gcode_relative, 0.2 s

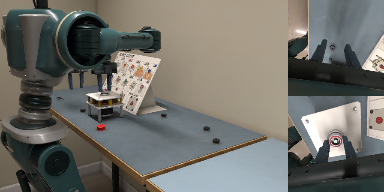R 359 107 138, 0 0 -100, 98 -18 0, 34. L 334 317 120, 0 0 -100, 99 -17 0, 45. Base. Camera -480 -1050 455, 67 71 -24, 73 -69 0

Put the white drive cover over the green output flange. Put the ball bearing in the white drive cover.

T1 G91 G1 X-0.3 Y-0.1 Z-2.4 A0.0 B0.0 C0.0 S25.8
